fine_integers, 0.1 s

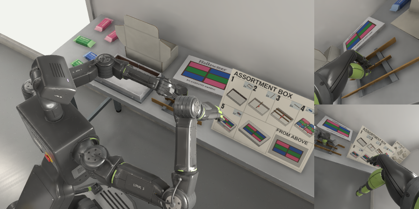R 409 -370 299, 0 0 -100, 100 0 0, 96, tips 15 -12 123, 21 106 124, 4 106 125, -13 107 122, -28 104 102. L 576 -86 30, 1 0 -100, -97 -26 -1, 1, tips 15 -40 125, 24 -55 126, 6 -56 126, -10 -41 66, -21 -39 59. Base. Camera -198 -866 1329, 40 50 -76, 75 -66 -3
40862,-36976,29854,-22195,-22189,13,9600,1494,-1205,12306,2112,10566,12423,394,10634,12532,-1255,10670,12162,-2816,10437,10222,57650,-8584,2985,-24895,19098,-139,93,1506,-3966,12505,2443,-5515,12645,590,-5603,12607,-963,-4063,6636,-2091,-3866,5921,0,0,0

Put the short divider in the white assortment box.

40840,-36997,29856,-22211,-22194,10,9600,1492,-1200,12307,2112,10562,12425,393,10631,12533,-1256,10666,12164,-2816,10434,10224,57556,-8626,2926,-24894,19114,-129,0,1606,-5266,11905,2243,-4815,12245,590,-4803,12207,-963,-4063,6335,-2091,-3966,5721,-5,-3,-2
